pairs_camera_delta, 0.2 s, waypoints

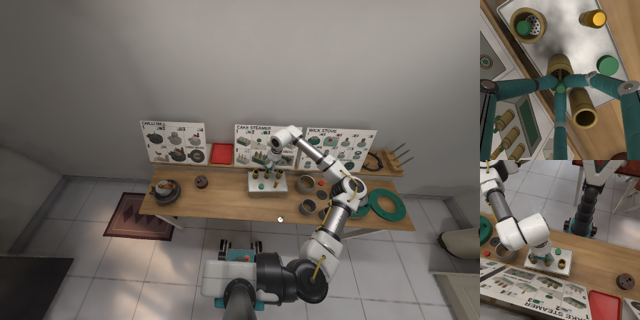R 187 60 1018, -3 55 83, -86 41 -30, 9, tips 0 -10 199, 9 6 199, -10 6 199. Base. Camera 1094, 0 -54 -84

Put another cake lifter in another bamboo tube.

position x=-1 y=+2 z=+4 grip=-9 thumb thumb_x=+0 thumb_y=+6 thumb_z=-2 index index_x=-14 index_y=-6 index_z=-6 middle middle_x=+13 middle_y=-6 middle_z=-5 | base forward=+0 left=+0 turn_left=+0.0
